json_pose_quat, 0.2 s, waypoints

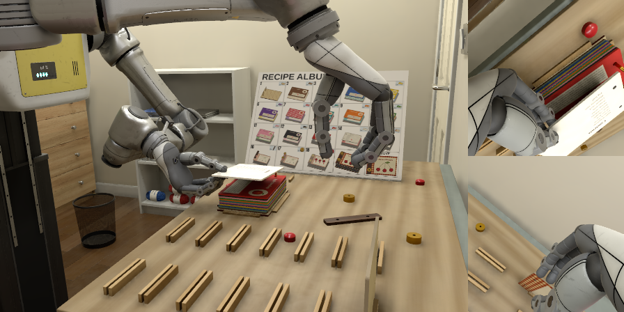R 842 -257 1057, -18 0 -98, 98 10 -17, 24, tips 15 30 134, 25 71 136, 7 71 135, -12 71 131. L 557 -17 932, 100 -1 4, -4 0 100, 0, tips 17 -42 134, 25 -57 136, 7 -56 134, -11 -53 131. Base. Camera 912 -821 1198, -36 90 -25, 93 36 -4
{"right": {"position": [0.842, -0.257, 1.057], "rotation": [0.066, -0.670, -0.737, 0.058], "gripper": 0.024, "thumb": [0.015, 0.030, 0.134], "index": [0.025, 0.071, 0.136], "middle": [0.007, 0.071, 0.135], "ring": [-0.012, 0.071, 0.131]}, "left": {"position": [0.557, -0.017, 0.932], "rotation": [0.514, 0.492, 0.488, 0.506], "gripper": 0.000, "thumb": [0.017, -0.042, 0.134], "index": [0.025, -0.057, 0.136], "middle": [0.007, -0.056, 0.134], "ring": [-0.011, -0.053, 0.131]}, "base": [0.000, 0.000, 0.000]}

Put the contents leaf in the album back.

{"right": {"position": [0.870, -0.306, 1.046], "rotation": [0.028, -0.675, -0.737, 0.024], "middle": [0.007, 0.070, 0.136]}, "left": {"position": [0.557, -0.016, 0.933], "rotation": [0.514, 0.491, 0.488, 0.507], "thumb": [0.017, -0.057, 0.128], "index": [0.023, -0.047, 0.131], "middle": [0.006, -0.053, 0.133], "ring": [-0.011, -0.052, 0.131]}}
